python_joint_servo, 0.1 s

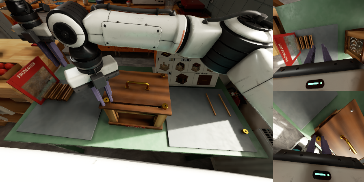R joints 96 -13 -85 82 96 -95 -125, 342 145 210, 0 0 -100, 64 -77 0, 22. L joints 118 57 -116 80 -75 91 19, 506 411 237, 1 0 -100, -1 -100 0, 27. Torso joints 404. Base. Head 6 53. Camera 144 7 545, 60 6 -80, 10 -99 0
right.servo_j([1.681, -0.220, -1.482, 1.423, 1.669, -1.650, -2.189])
right.gripper.move(0.022)
left.servo_j([2.060, 1.000, -2.023, 1.392, -1.311, 1.580, 0.326])
left.gripper.move(0.027)
torso.move(0.404)
base.move(0.000, 0.000, 0.000)
head.move(0.100, 0.920)

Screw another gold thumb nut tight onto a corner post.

right.servo_j([1.715, -0.219, -1.503, 1.419, 1.705, -1.628, -1.749])
right.gripper.move(0.016)
left.servo_j([2.065, 0.997, -2.021, 1.385, -1.308, 1.588, 0.324])
torso.move(0.399)
head.move(0.099, 0.919)
